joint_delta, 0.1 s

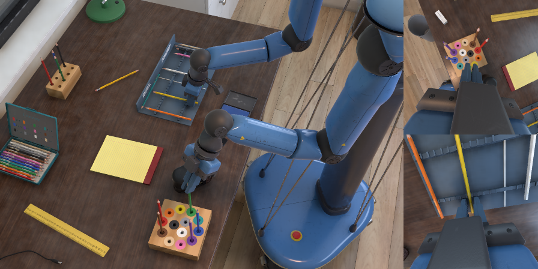R joints 0 -5 94 -5 -80 30, 435 -237 25, 15 -9 -98, -49 -87 0, 17. L joints -10 1 115 -19 -92 36, 513 211 201, 43 25 -87, 51 -86 0, 6. Torso joints 739. Base. Camera 564 850 1357, -8 -57 -82, -98 18 -2

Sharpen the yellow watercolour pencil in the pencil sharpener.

L499494484500521507494 B500500500
